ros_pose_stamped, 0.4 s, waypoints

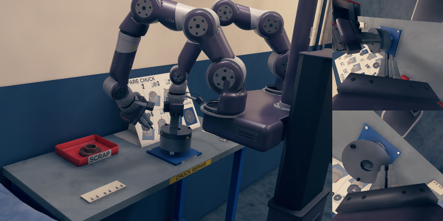R 353 63 124, 0 0 -100, -75 66 0, 8. L 374 188 173, 2 -71 -71, -2 71 -71, 4. Base. Camera -486 1050 616, 64 -71 -30, -73 -68 7
right_pose: {position: {x: 0.3530, y: 0.0631, z: 0.1242}, orientation: {x: 0.413, y: -0.911, z: 0.000, w: 0.000}}
right_gripper: {position: 0.0084}
left_pose: {position: {x: 0.3740, y: 0.1885, z: 0.1725}, orientation: {x: -0.013, y: 0.924, z: -0.383, w: 0.003}}
left_gripper: {position: 0.0043}
base: {forward: 0.0000, left: 0.0000, turn_left: 0.000}

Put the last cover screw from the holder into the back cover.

right_pose: {position: {x: 0.3525, y: 0.0615, z: 0.1243}, orientation: {x: -0.038, y: -0.999, z: 0.000, w: 0.001}}
right_gripper: {position: 0.0003}
left_pose: {position: {x: 0.3738, y: 0.1885, z: 0.1726}, orientation: {x: -0.013, y: 0.924, z: -0.383, w: 0.004}}
left_gripper: {position: 0.0003}
base: {forward: 0.0000, left: -0.0001, turn_left: 0.000}
